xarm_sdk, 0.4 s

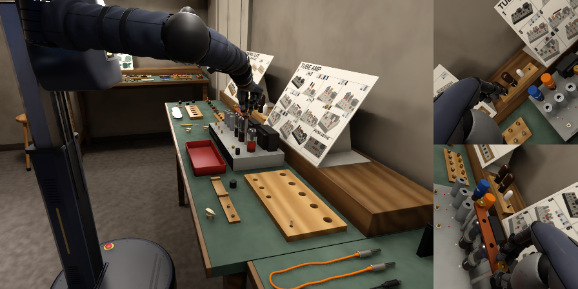R 564 32 182, 5 8 -100, 52 85 10, 12, tips 15 33 124, 24 58 125, 6 60 125, -10 40 60, -21 39 54. L 458 330 313, 0 0 -100, -100 0 0, 96, tips 15 12 123, 21 -106 124, 4 -106 125, -13 -107 122, -28 -104 102. Base. Camera 400 -915 450, 6 92 -38, 100 -6 0
right.set_servo_cartesian([563.9, 31.8, 181.6, 174.3, 0.0, 148.3])
right.set_gripper_position(102)
right.move_thumb(15.2, 32.8, 123.5)
right.move_index(23.6, 58.2, 125.3)
right.move_middle(5.8, 60.4, 125.3)
right.move_ring(-9.7, 40.0, 59.8)
right.move_little(-21.0, 39.1, 54.0)
left.set_servo_cartesian([458.0, 330.1, 313.4, 180.0, 0.0, -90.0])
left.set_gripper_position(850)
left.move_thumb(15.0, 12.0, 123.1)
left.move_index(21.1, -105.7, 124.2)
left.move_middle(4.0, -106.2, 125.3)
left.move_ring(-12.6, -106.9, 121.5)
left.move_little(-28.2, -104.4, 102.2)
base.move(0.0, 0.0, 0.0)

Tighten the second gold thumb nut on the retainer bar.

right.set_servo_cartesian([564.6, 31.9, 181.6, 174.3, 0.0, 116.4])
right.set_gripper_position(0)
right.move_thumb(16.2, 45.8, 119.5)
right.move_index(21.8, 50.2, 122.3)
right.move_middle(5.7, 51.7, 121.5)
right.move_ring(-9.7, 41.1, 57.1)
right.move_little(-20.9, 40.0, 52.2)
left.set_servo_cartesian([458.5, 329.6, 313.5, 180.0, 0.0, -90.0])
